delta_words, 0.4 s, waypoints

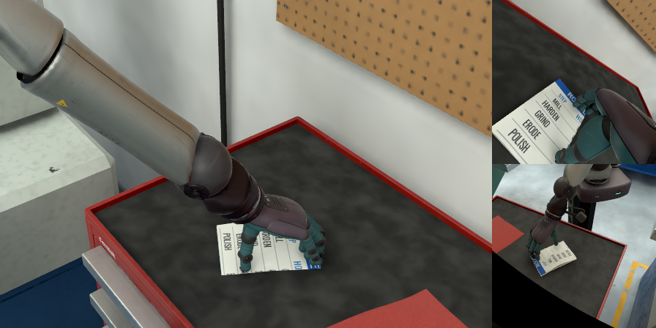R 53 706 708, 1 100 0, 93 -1 36, 81, tips 15 -1 125, 21 95 125, 4 95 125, -13 95 122, -27 95 107. Camera 720, 1 60 80, 100 -1 0

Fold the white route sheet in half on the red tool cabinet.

R left 3 away 1 tipnear 3 tipleft 6 close 1t499499499i500497500m499500500r500493500l500496502
